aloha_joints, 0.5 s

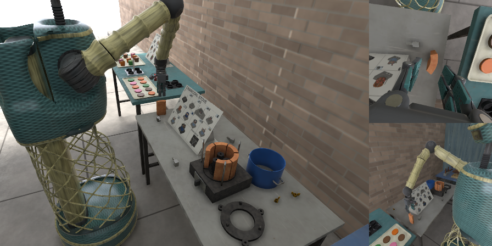R joints 122 -4 43 107 -60 -40 -84, 594 152 190, 0 0 -100, 24 97 0, 51. Torso joints 706. Base. Camera 14 -1231 892, 41 73 -54, 88 -47 3
[2.122, -0.071, 0.751, 1.868, -1.055, -0.691, -1.460, 0.46, 0.706, 0.000, 0.000, 0.000]

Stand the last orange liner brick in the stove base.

[2.109, -0.084, 0.752, 1.855, -1.060, -0.691, -1.474, 0.46, 0.706, 0.000, 0.000, 0.000]
